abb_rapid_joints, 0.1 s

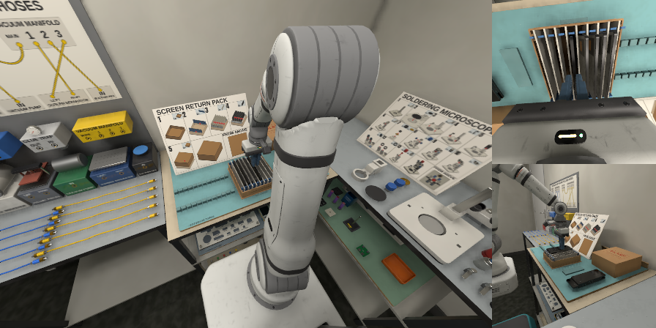R joints 17 8 124 2 49 -18, 439 -110 100, 0 3 -100, 1 100 3, 8. Torso joints 380. Base. Head -23 46. Camera -2 119 612, 64 -27 -72, -39 -92 0
MoveAbsJ [17.2,8.1,123.6,2.3,48.6,-18.3], vmax, fine, tool0;
g_MoveTo 7.7;
Set_torso [380.0];
Set_base [0.0,0.0,0.0];
Set_head [-22.9,46.4];

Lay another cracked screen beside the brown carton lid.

MoveAbsJ [18.1,7.2,122.4,2.2,50.8,-19.1], vmax, fine, tool0;
g_MoveTo 8.9;
